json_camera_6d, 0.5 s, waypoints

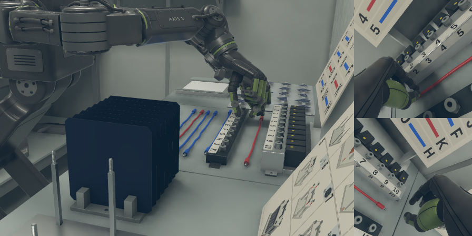R 157 -15 902, -9 99 6, 96 10 -27, 8, tips 15 30 124, 15 63 126, 6 44 75, -10 40 67, -22 39 60. L 266 -20 1246, 24 90 38, -93 11 34, 0, tips 15 -39 124, 17 -51 126, 6 -43 68, -10 -41 61, -21 -40 55. Base. Camera 391, 2 -95 -31
{"right": {"position": [0.157, -0.015, 0.902], "rotation": [0.279, -0.035, 0.960, 0.956, 0.105, -0.275], "gripper": 0.008, "thumb": [0.015, 0.030, 0.124], "index": [0.015, 0.063, 0.126], "middle": [0.006, 0.044, 0.075], "ring": [-0.010, 0.040, 0.067], "little": [-0.022, 0.039, 0.060]}, "left": {"position": [0.266, -0.020, 1.246], "rotation": [-0.264, 0.433, -0.862, -0.934, 0.107, 0.340], "gripper": 0.000, "thumb": [0.015, -0.039, 0.124], "index": [0.017, -0.051, 0.126], "middle": [0.006, -0.043, 0.068], "ring": [-0.010, -0.041, 0.061], "little": [-0.021, -0.040, 0.055]}, "base": [0.000, 0.000, 0.000]}

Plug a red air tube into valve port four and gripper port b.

{"right": {"position": [0.157, -0.015, 0.902], "rotation": [0.280, -0.034, 0.959, 0.956, 0.105, -0.275], "gripper": 0.008, "thumb": [0.014, 0.030, 0.124], "index": [0.015, 0.063, 0.126], "middle": [0.006, 0.044, 0.075], "ring": [-0.010, 0.040, 0.067], "little": [-0.021, 0.039, 0.060]}, "left": {"position": [0.269, -0.009, 1.265], "rotation": [-0.261, 0.451, -0.853, -0.942, 0.074, 0.328], "gripper": 0.001, "thumb": [0.015, -0.044, 0.122], "index": [0.018, -0.048, 0.125], "middle": [0.006, -0.043, 0.069], "ring": [-0.010, -0.041, 0.061], "little": [-0.021, -0.040, 0.055]}, "base": [0.000, 0.000, 0.000]}
